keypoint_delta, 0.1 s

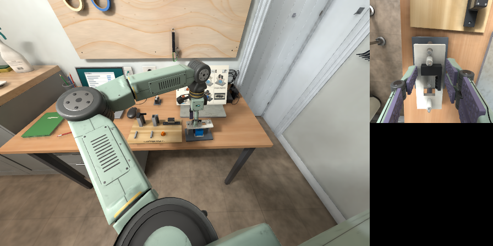R 50 432 454, 0 100 0, -10 0 99, 45. Base. Camera 553, 0 71 71, 100 0 0

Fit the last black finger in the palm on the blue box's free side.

R487476498496503503496497513 B500500500
